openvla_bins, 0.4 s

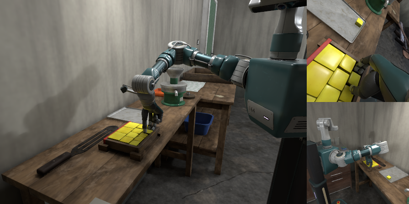R -22 120 826, -9 99 8, 44 -4 90, 39, tips 15 19 125, 24 73 126, 6 73 125, -10 41 63, -21 40 57. Base. Camera 418, 0 -95 -30

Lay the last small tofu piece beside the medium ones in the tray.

127 128 126 127 128 129 104 127 128 128 127 128 128 128 128 128 128 128 130 128 127 130 128 128 128
